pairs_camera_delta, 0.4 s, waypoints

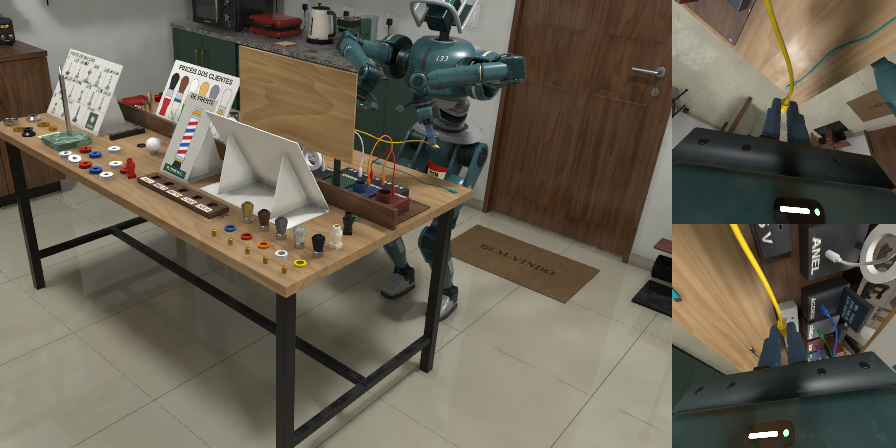R 25 -344 2245, -43 77 47, -60 14 -79, 10. L 325 -279 2154, 25 94 25, 22 -30 93, 10. Base. Camera 872, 4 -89 -44

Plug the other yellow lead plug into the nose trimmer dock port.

R: position x=+3 y=-17 z=-53 rotation rx=-19.5 ry=+15.6 rz=-1.1 grip=-10 | L: position x=-16 y=-21 z=-30 rotation rx=-0.9 ry=-17.1 rz=+13.1 grip=-10
